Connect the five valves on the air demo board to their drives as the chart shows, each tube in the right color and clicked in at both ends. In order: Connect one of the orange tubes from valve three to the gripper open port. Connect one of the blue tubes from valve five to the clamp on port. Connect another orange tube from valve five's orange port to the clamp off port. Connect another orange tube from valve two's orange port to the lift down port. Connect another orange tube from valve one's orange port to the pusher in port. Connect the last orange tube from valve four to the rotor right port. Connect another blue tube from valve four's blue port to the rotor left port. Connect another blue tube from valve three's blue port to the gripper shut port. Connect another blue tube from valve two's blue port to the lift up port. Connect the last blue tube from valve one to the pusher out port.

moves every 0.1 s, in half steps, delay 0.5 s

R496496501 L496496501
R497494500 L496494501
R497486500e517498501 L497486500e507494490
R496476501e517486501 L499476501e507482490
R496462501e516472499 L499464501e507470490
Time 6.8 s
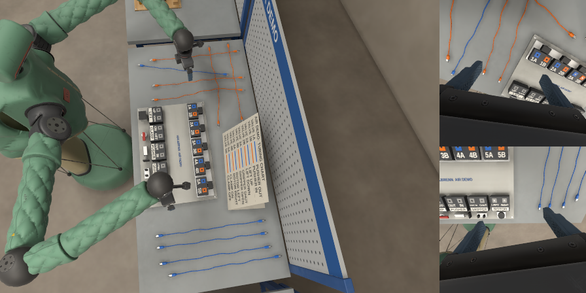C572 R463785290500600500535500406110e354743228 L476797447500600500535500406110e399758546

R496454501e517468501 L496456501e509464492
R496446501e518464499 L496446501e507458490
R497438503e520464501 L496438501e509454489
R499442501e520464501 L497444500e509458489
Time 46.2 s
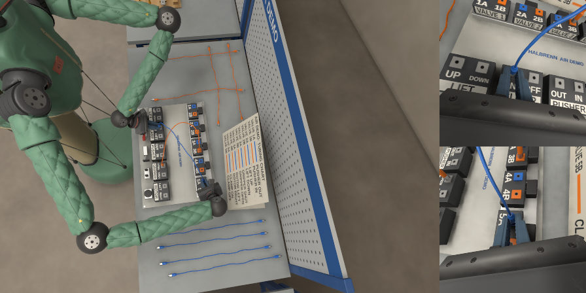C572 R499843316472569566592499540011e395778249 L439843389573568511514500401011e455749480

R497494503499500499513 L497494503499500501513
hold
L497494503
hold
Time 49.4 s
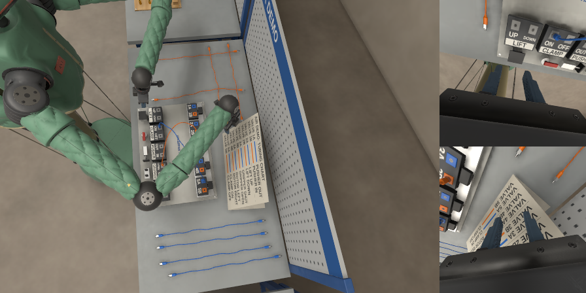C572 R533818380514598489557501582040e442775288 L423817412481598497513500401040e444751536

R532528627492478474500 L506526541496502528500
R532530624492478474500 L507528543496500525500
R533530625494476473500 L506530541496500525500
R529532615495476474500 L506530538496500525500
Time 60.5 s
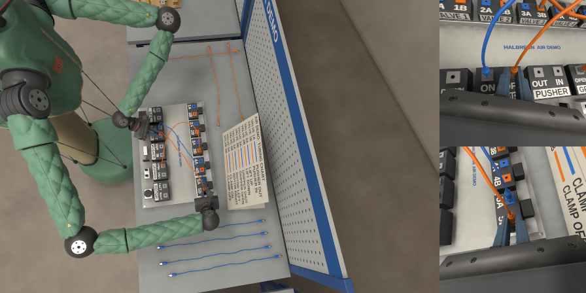C572 R501843305490570571599500514011e383782246 L441843377573568491488500401011e455751481

R496498501497500500513 L499492501500500500513
hold
hold
hold
R496492501 L494494503
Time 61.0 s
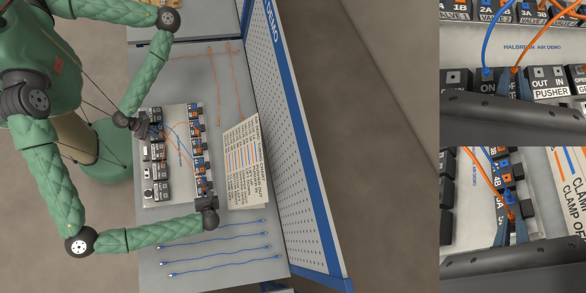C572 R501843305490570571599500514011e383782246 L441843377572569491487500401011e455751482

R497486494 L487488504
R499476482 L477478505e502494496
R504458463 L460462507e502488490
R506442448499500499500 L443446507e503484489
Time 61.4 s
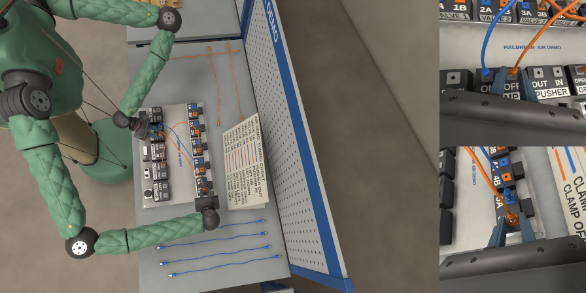C572 R501844305490570570599501514024e383781245 L442843377572569491488500401024e455751482

R510420435496500498500 L428426508500500503500e505476490
R510406435490500498500 L425410510501502510500e504470502
R515398464475500496500 L443402518503506527500e504456543
R517400501458502493500 L471404530506512541500e500444585
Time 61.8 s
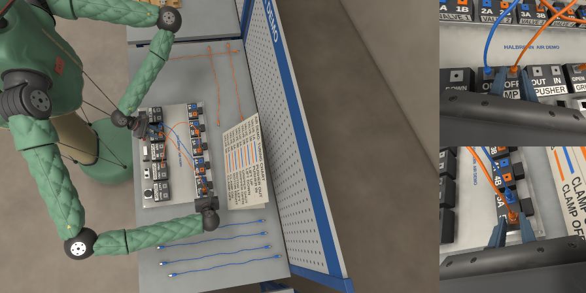C572 R501841303490571570599500514024e383780245 L440841377572569491487500401024e455750482

R520414536449502493500 L501418554508516550500
R519432559449502493500 L520438574510520548500
R518460577456502494500 L541464593510524546500
R514478585459502495516 L552482605511528541516
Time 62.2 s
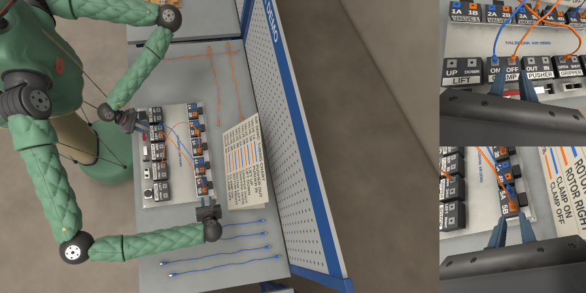C572 R503827291490573568599500514024e382771241 L427827379570571491487500401024e456745481

R509494591463502496500e544526530 L560498616512528536500e449466658
R506500591468502495500e568538549 L560506616510528531500e446472636
R506506588472502496500e569546556 L560512616512526527500e447480616
R507514592470502498500 L562514618515526527500
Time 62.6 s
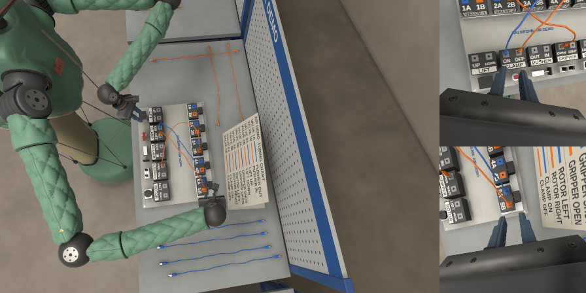C572 R508810295494591541599500513024e388764241 L425810389544589490476501403024e455733504

R509516591472502496500 L563518619515526524500
R507518589473502498500 L563518616515526524500
R504518589473502498500 L562518618516526523500e467496550
R504520589473502498500e574516567 L562518618516526520500e473494536
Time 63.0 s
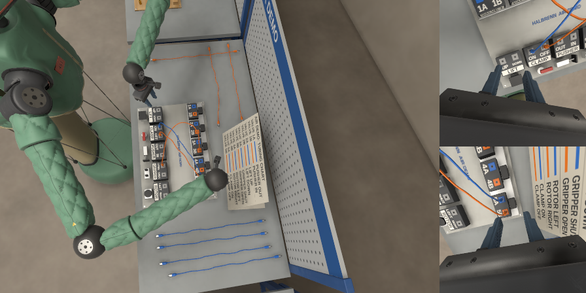C572 R510808312498599517599500511040e398767247 L437809411518598492457500409040e446726536

R504522586475502496500e576498566 L560520616518526519500e479496525
R504522586475502496500e580480565 L562522615519526518500e488500517
R504524589476502498500e586464568 L564522618521528516500e494500508
R504524589476502498500e590450572 L566522619521528516500e500500503
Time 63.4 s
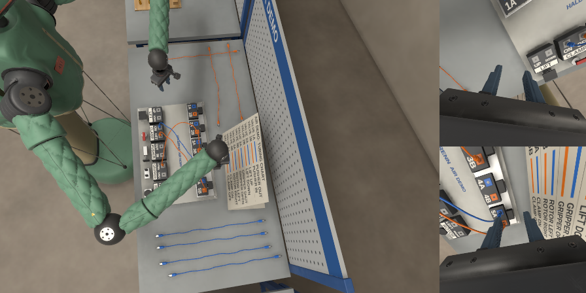C572 R513812331500600497600500509040e412776258 L450813434499600500441499419040e435724555

R504526589476502498500e591446582 L566522619521528516500e504500496
R503526591473502498500e591446593 L564524621522526515500e507502490
R503528588473502498500e589444603 L564524618525526512500e510504485
R503528591475502499500e589440614 L566524619525528512500e515506481
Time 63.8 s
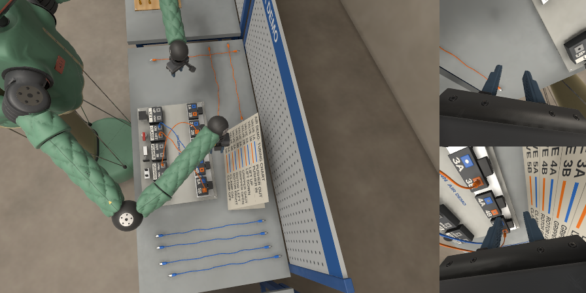C572 R515817349501598478600500508040e426776270 L464818458485598513428499431040e430722563

R503530588476502498500e584440624 L566526619525530509500e519508477
R504530589476502498500e579440637 L566528619525530509500e521510475
R503532585476502498500e572442649 L563528614527528508500e521514469
R502536581476502498500e563446655 L561530605525526506500e526518467
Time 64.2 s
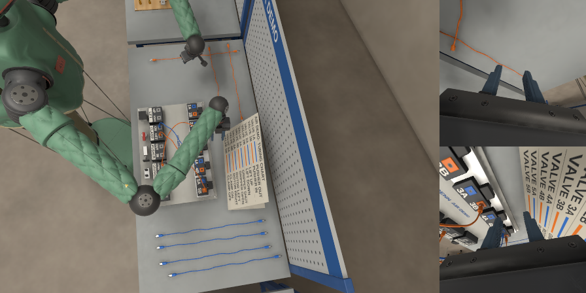C572 R516823367502592461600500506040e443764284 L478823482478593530416498446040e428721565

R501538568477502499500e549460649 L551534589524526505500
R501540554480502499500e534488633 L542538571523524504500
R500542533486502500500e517520594 L526540542518518502500e521552472
R498544516490500498500e508538567 L514540520513512499500e513568485
